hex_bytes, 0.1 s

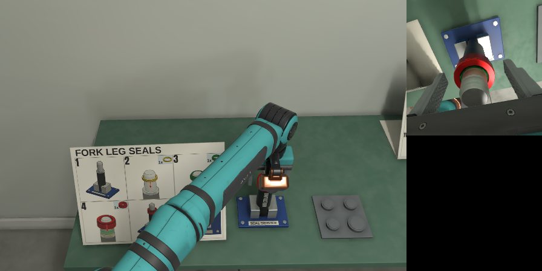R 160 877 661, 0 100 0, 100 0 -1, 84. Base. Camera 1041, -1 72 69, 100 2 0

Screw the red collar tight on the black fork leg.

7FB8067568008008003BF800800800
